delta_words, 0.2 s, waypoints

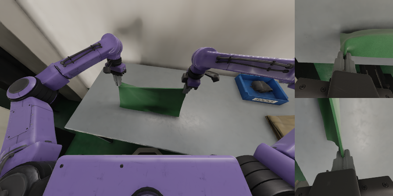R 215 443 334, 0 100 2, 14 -2 99, 5. L -173 446 392, -7 97 -21, 93 -1 -36, 5. Base. Head 0 57. Camera 1453, 0 84 54, 100 0 0

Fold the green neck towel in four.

R right 5 down 13 away 36 tipnear 1 close 5 L right 5 down 13 away 37 tipaway 2 cw 1 tipright 1 open 1 B500500500
